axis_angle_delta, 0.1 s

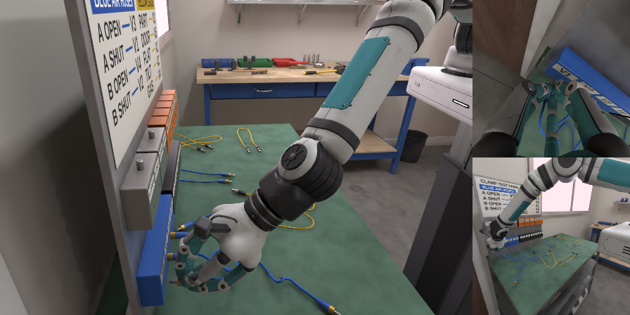R 734 444 135, 69 7 -72, -13 -97 -21, 10, tips 0 -12 146, 12 -4 147, 7 10 147, -6 12 147, -12 -7 147. Base. Camera 662 797 520, 0 -90 -45, -100 -1 1

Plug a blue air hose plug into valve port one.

position: 0.4 0.0 -0.1; rotation: -0.14 0.94 -0.33 3.1; gripper: 1.6; thumb: 0.0 0.0 0.0; index: -0.1 0.0 -0.1; middle: -0.1 0.0 0.0; ring: -0.3 -3.8 -2.4; little: 2.2 3.3 -2.7
base: 0.0 0.0 0.0
